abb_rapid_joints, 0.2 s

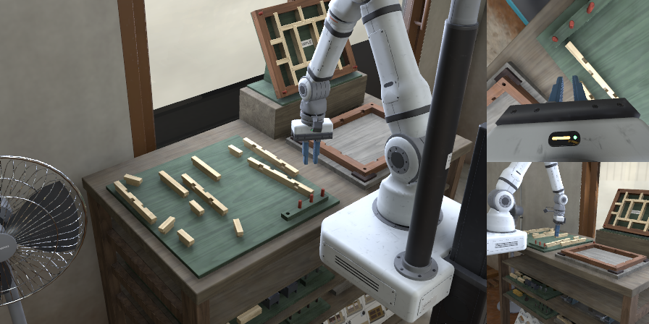R joints 8 25 132 4 26 20, 471 -44 101, -8 4 -100, 52 85 -1, 18. Torso joints 588. Camera -490 997 996, 65 -53 -54, -63 -78 1
MoveAbsJ [7.7,25.2,131.9,4.1,25.5,20.2], vmax, fine, tool0;
g_MoveTo 17.6;
Set_torso [588.2];

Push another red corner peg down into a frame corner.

MoveAbsJ [3.8,22.9,138.7,8.7,22.1,26.7], vmax, fine, tool0;
